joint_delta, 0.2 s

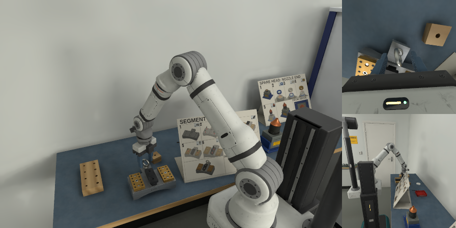R joints 70 40 107 1 33 -2, 239 -491 71, 1 0 -100, -93 -36 -1, 55. Torso joints 588. Base. Camera 543 343 806, -41 -78 -47, -88 47 0

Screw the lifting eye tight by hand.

R499502495495508246500 B500500500
